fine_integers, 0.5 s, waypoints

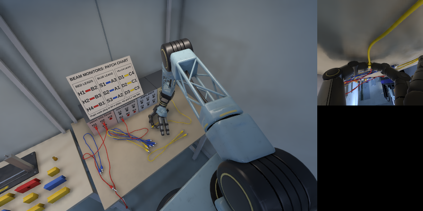R 645 -147 17, -14 63 -77, -99 -3 16, 6, tips 0 -17 158, 30 126 155, 0 12 161, -30 126 156. Camera 142 217 952, 51 -42 -75, -64 -77 0
64523,-14661,1668,-18559,19001,8257,592,0,-1721,15795,3034,12629,15529,0,1201,16072,-3034,12620,15554

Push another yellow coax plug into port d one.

67414,-15883,7148,-12565,22339,6384,0,0,-178,14836,3034,12632,15462,0,-1398,14167,-3034,12642,15577
